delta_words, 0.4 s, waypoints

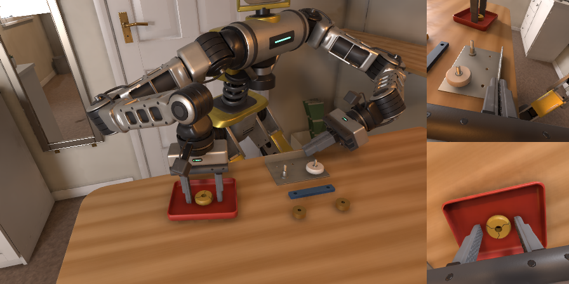R -55 393 450, 0 100 0, -100 0 2, 54. L 202 387 586, -88 45 -14, -15 0 99, 3. Base. Camera 1189, -5 51 86, 100 9 0

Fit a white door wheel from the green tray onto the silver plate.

R up 4 close 1 L tipaway 0 close 2 B500500500
